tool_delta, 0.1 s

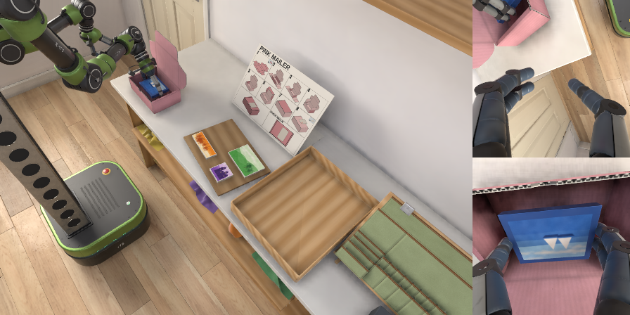R -349 1027 1184, 10 99 7, -62 1 79, 116, tips 0 -66 147, 12 67 147, -12 67 148. L -565 965 1317, 49 87 0, -87 49 -11, 49, tips 0 34 145, 12 -33 147, -12 -33 147. Base. Camera 1089, 3 80 60, 100 -4 0

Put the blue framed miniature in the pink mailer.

R504501534499500500485t500510503i500491502m500490502 L500500500500500500500t500500500i500500500m500500500 B500500500
